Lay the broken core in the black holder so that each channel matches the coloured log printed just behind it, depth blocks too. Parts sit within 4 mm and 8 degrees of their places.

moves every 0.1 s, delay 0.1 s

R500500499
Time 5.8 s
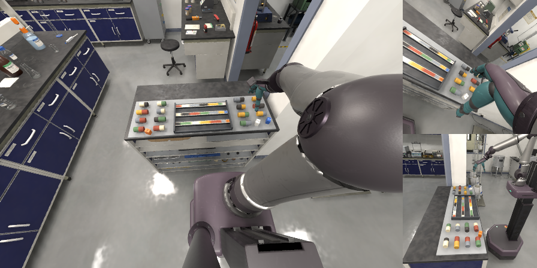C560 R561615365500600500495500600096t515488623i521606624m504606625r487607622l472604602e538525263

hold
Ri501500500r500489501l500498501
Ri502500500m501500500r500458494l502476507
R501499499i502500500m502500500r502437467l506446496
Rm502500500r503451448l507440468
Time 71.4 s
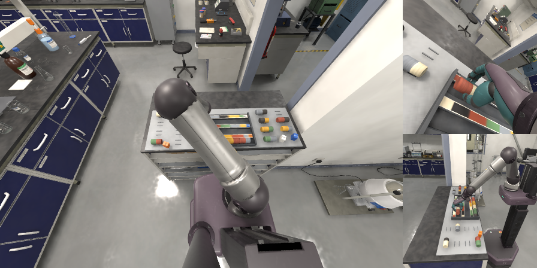C560 R497676387500600500496500600029t514525624i523569625m506569625r490543556l478542551e485557305

hold
R501502499
R502506499
R501512499
R501517499
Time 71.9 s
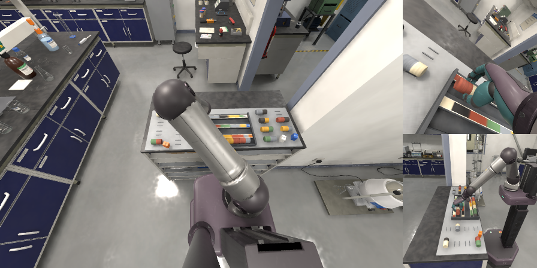C560 R497677387500600500496500600029t514525624i523569625m506569625r490543556l478542551e484558305

R500519499
R501518499
R500514499
R499509499
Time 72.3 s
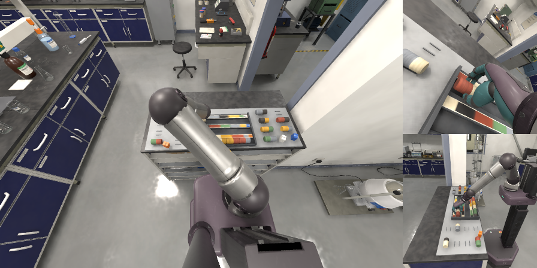C560 R497684387500600500496500600029t514525624i523569625m506569625r490543556l478542551e479566306

R498505499
R499502499
hold
hold
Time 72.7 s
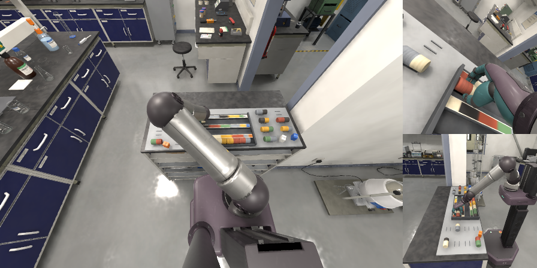C560 R497687387500600500496500600029t514525624i523569625m506569625r490543556l478542551e477569307

R501499499500500501500
hold
hold
Rt502523493i499488497m500488496
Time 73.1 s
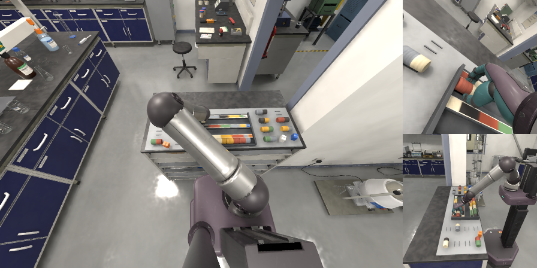C560 R496687387500600500496500600029t514525624i523569625m506569625r490543556l478542551e477569307

Rt501508498i500496499m500496499
Rt500499500i500501500m500501500
R501498499t500497500i500503500m500503500
R501493499t500496500i500505500m500505500
R500486499t501490500i500510500m500510500r500498504l501498503
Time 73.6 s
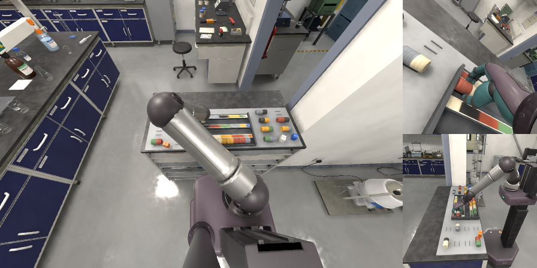C560 R496687387500600500496500600034t514522624i524571625m506571625r490543556l478542551e477569307

R495476498t501492500i500506500m500507500r500499504l500499503
R487471498500499500500t501496500i500503500m500503500r500498507l501498505
R472477497l500499503
R458486497r500500504
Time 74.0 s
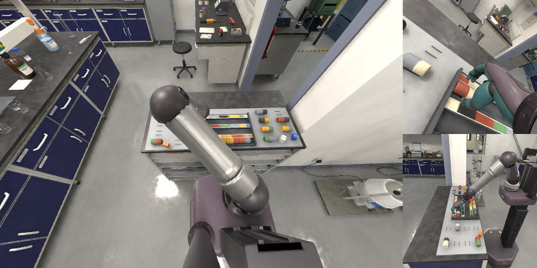C560 R494680387500600500496500600050t515514624i524579625m506579625r490541561l478540555e482561305

R444495496500498500500t500501500r500500502l500500502
R438498496r500500502
R443501495r500500502e507500507
R452502496500499500500l501500502e503503507
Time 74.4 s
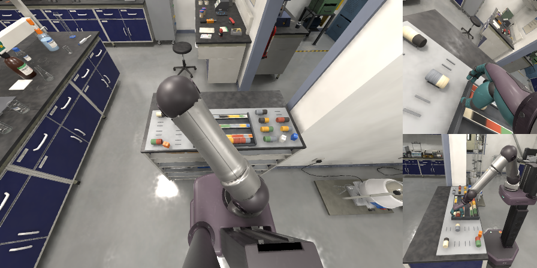C560 R477677386500600500494500600049t515515624i524579625m506579625r490540565l478539558e487555305

R467502497e499505505
R481502498e498505503
R492501498e498503501
Re499501501
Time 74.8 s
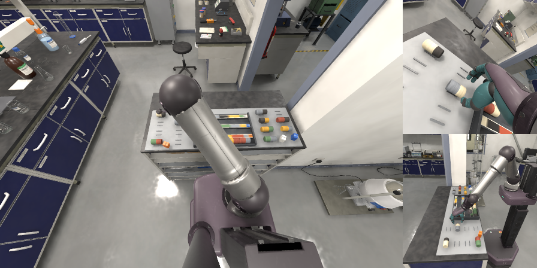C560 R463678385500600500494500600049t515515624i524579625m506579625r490540566l479539560e488556307

hold
hold
hold
hold
hold
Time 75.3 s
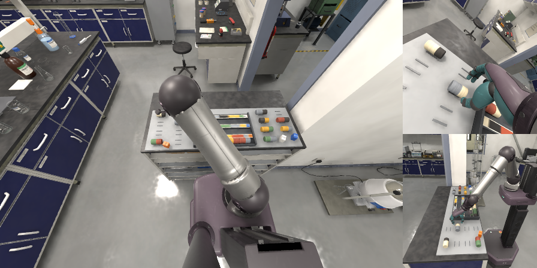C560 R462678385500600500493500600049t515515624i524579625m506579625r490540566l479539560e488557307

R502499499
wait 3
R499501499t500503500i500499500m500498500
R496504499501501500500t501510499i500495500m500495499r500500498l500500498
R494511500501502500500t500504500i500498500m500498500r500500499l500499500
R494518500t501510499i499494500m500495499r500500498l500500498
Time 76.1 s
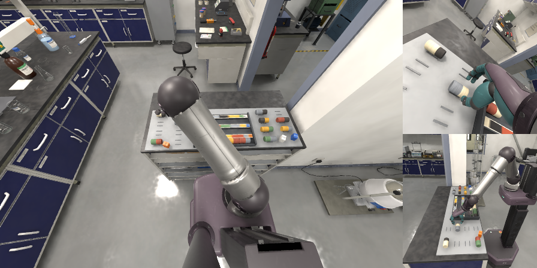C560 R462679385500600500494500600040t515520624i524576625m506576625r490540565l479539559e487557307

R496522500t500496500i500501500m500501500r500500501l500500501
R499522499500501500500
R500517499t499494501
R501511499
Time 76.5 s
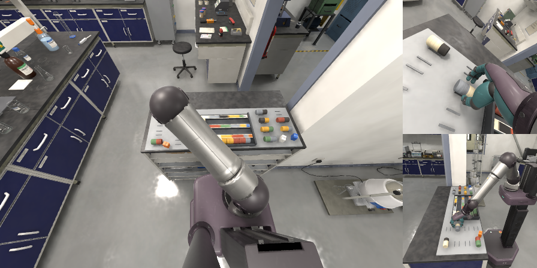C560 R460687385500600500496500600042t515519624i524576625m506576625r490540566l478539559e480564306

hold
hold
hold
Rt500508499i500494500m500495500
Rt500513499i500488500m500489500
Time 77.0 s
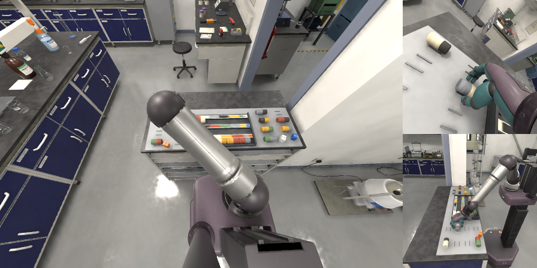C560 R460689385500600501496499600044t515517625i524576625m506576625r490540566l478539559e478567306

Rt500511500i500488500m500489500
Rt501504499i500500499m500500499
Rt502517495i499496498m500497497r500500497l501500498
Rt503529490i498490497m500491496
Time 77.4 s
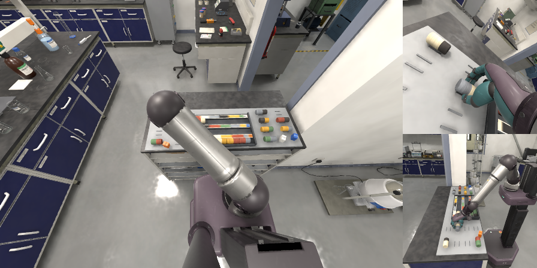C560 R460689385500600501496499600032t515523625i524569626m506570626r490540566l478539559e478566306

Rt503528490i498487496m500488495r500500497l501500497
R501496499t503528490i498483495m499485495r500500497
R502489499l501500498
R503479499500498501500r500500497l500500498e521481506
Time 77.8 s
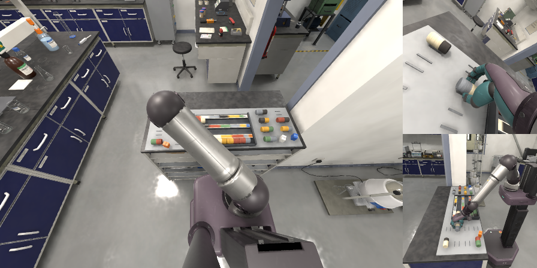C560 R460689385500600500496500600029t515527624i524571625m506571624r490540562l479539556e478566306

R506466500500493501500i498484496l500500498e534470507
R509458500500485500500r500501497l500500498e546463508
R516465500500475500500e543469508
R522478500500466500500t502529490i499484496m500486496r500501498l500501498e536480510
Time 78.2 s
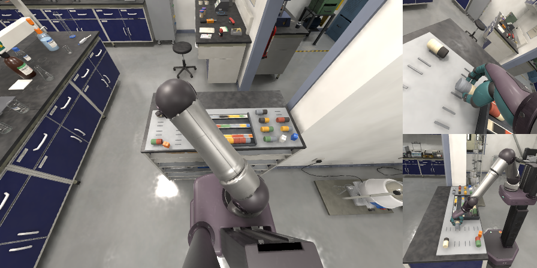C560 R462679385500600500488500599028t515526624i523570625m506569624r490540559l479539554e487557307

R526492499500459500500e530491515
R528497499500455500500r500501498e529498521
R529499500500454501500e528503524
R530499499499453500500r499501499l500501499
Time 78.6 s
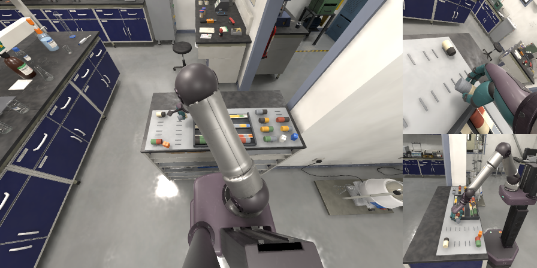C560 R469674386500600501446500584028t515526624i524569625m506569625r490541557l478540552e499552312

R530500499499453500500
R530500499499453500500
R531500500499453500500
R531500500499453501500
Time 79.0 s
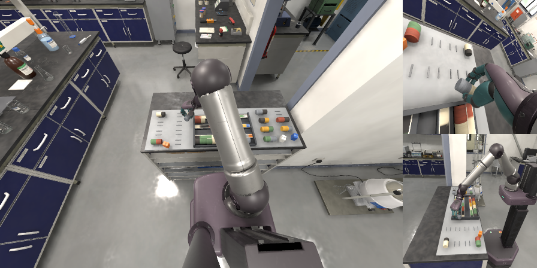C560 R479674386500600501409500541028t515526624i524569625m506569625r490542556l478541551e507555320

R531500500499453500500
R530500500500454500500
R530500500500454500500
R530500500499453500500
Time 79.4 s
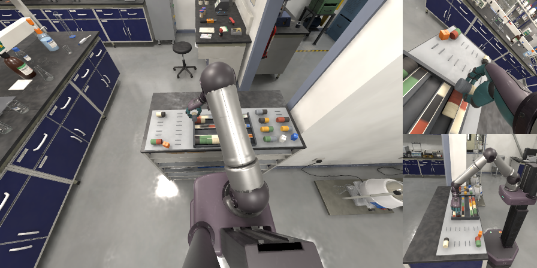C560 R489674386500600501401500486028t515526624i524569625m506569625r490542556l478541551e512563329

R530500500499453500500
R529500500499453500500
R529499500500453500500
R529499500500454499500
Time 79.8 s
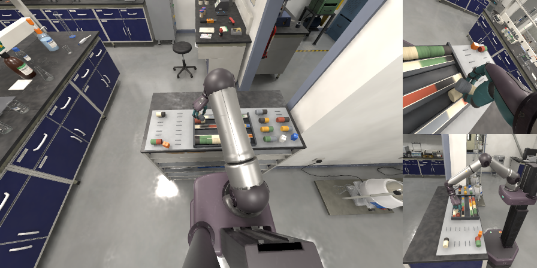C560 R499674387499600501425500434028t515526624i524569625m506569625r490542556l478541551e514572335

R529500501500454499500
R527501501500455499500e482522504
R524503500499460500500e477521501
R519504500499467500500e476519499
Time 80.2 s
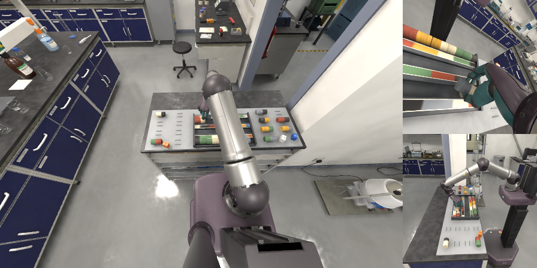C560 R509674387499600501471501404028t515526624i524569625m506569625r490542556l478541551e512579338

R513505499500478499500e482513498
R508504499500487499500e487510498
R504502499e492507499
R502500499500498500500
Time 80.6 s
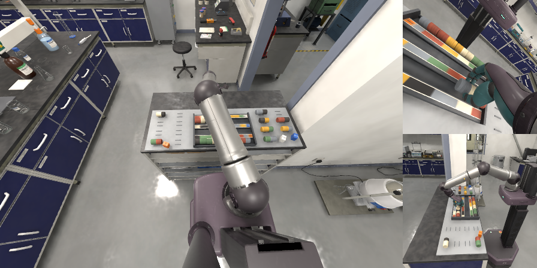C560 R514676387500600500502500400028t515526624i524569625m506569625r490542556l478541551e505584338

hold
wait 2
R500502499
R499506498
R499512498
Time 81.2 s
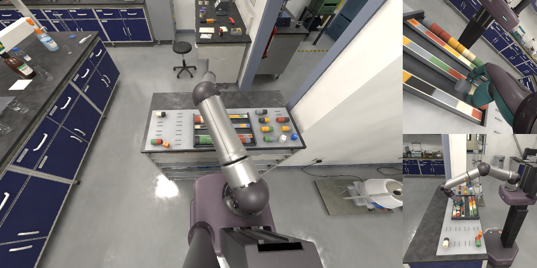C560 R514676388500600500504500400028t515526624i524569625m506569625r490542556l478541551e504585337

R499517498
R500519499
R500518499
R500513499
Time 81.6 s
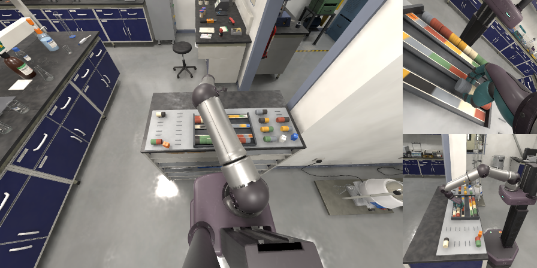C560 R514682387500600500504500400028t515526624i524569625m506569625r490542556l478541551e504588338

R499508499t504530489m499486494r500501499l500501500
R499504499501500500500
R499502499
hold
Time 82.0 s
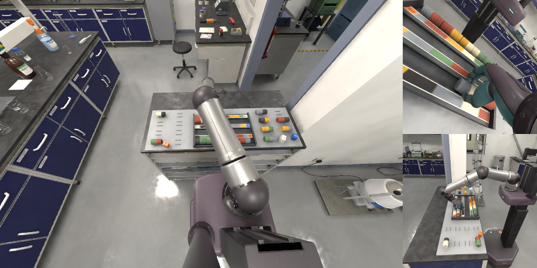C560 R513686387500600500504500400028t515526624i524569625m506569625r490543556l478542551e503591339

hold
R501499499
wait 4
R501499499
hold
hold
Rt502528490i498485496m500487496
R500501499t501514496i499493498m500494498
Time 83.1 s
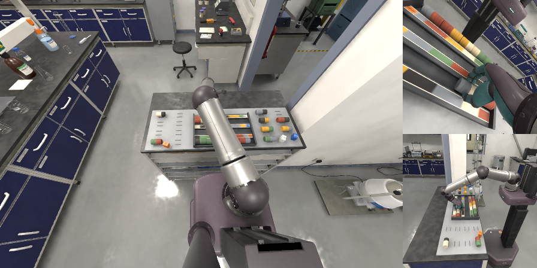C560 R513686387500600500504500400028t515526624i524569625m506569624r490543556l478542551e503590339

R499502499t500499500i500501500m499500500
Rt500498500i500502500m500502500
R500500499t500496500i500504500m500504500
R501494499500501500500t500489500i500510500m500510500r500498502l501499502
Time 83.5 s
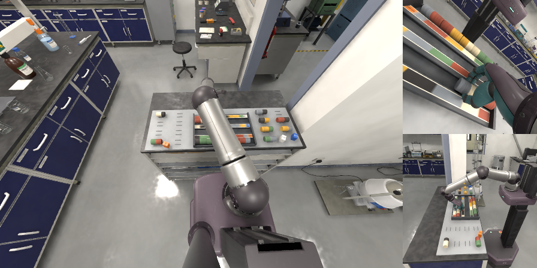C560 R513686387500600500504500400033t516524624i524572625m505571625r490543556l478542551e503591339

R502485500499502500500t500489500m500510500r500499504l500499502
R508472500499506500500t500494500i500504500m501504500r501497505l501498505
R515466502500512500500r500499506l500499503
R527471504500523500500i500499500l501498503
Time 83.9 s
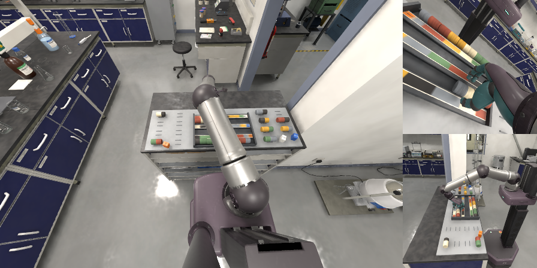C560 R514680388500600500500500400051t515514624i524580625m506580625r490540560l478540555e504588339

R537483507500532500500i500499500r500501503l501499503
R546493508500540500500t500501500r500500502l501499503
R550498510500544500500r500500502
R551499509500546500500l500500502
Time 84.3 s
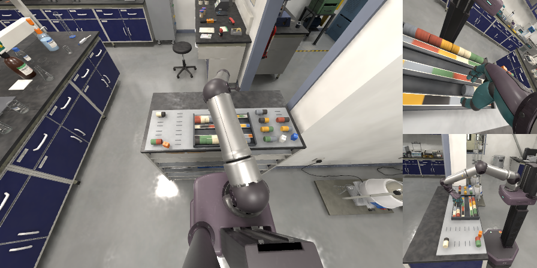C560 R527675390500600500461500408050t515514624i524579625m507579625r490540565l479539558e513584341

R552500510500547500500r500500501
R552500510501547500500
R553500510501547500500
R552499509501547500500e541492499
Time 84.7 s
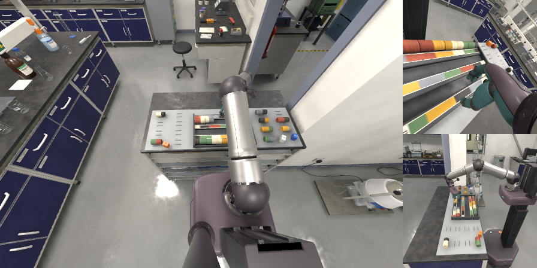C560 R544675395501600499417500444049t515515624i524579625m507579625r490540566l479539560e528584344

R552499509501547500500
R551499510501547500500
R552499510501547500500
R551499510501546500500
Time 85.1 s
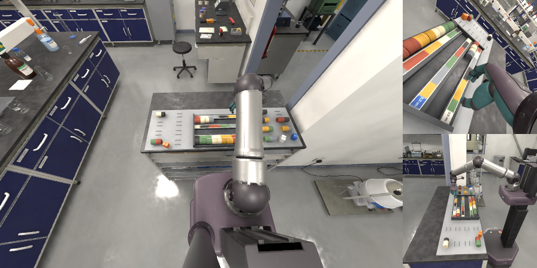C560 R562675399500600499400500498049t515515624i524579625m507579625r490540566l479539560e541581343

R551499510501546500500
R551499509500546500500
R552499509500547500500
R551499510501547499500
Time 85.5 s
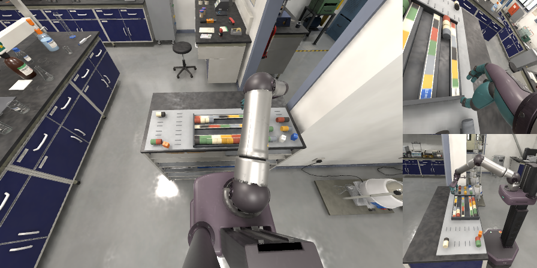C560 R580675403499600499415500552049t515515624i524579625m507579625r490540566l479539560e549579341

R551499510501547499500
R550500510501546499500
R549501509500545499500
R543505508500540499500
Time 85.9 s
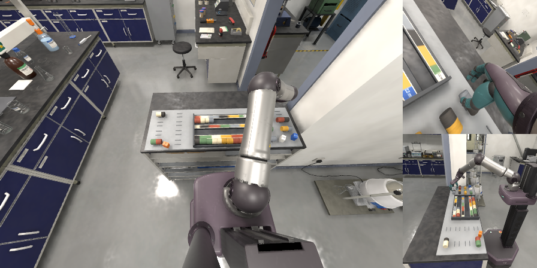C560 R598675407499600500457500590049t515515624i524579625m507579625r490540566l479539560e552577340

R535509507500533499500
R523510505501522499500
R513509503501513499500
hold
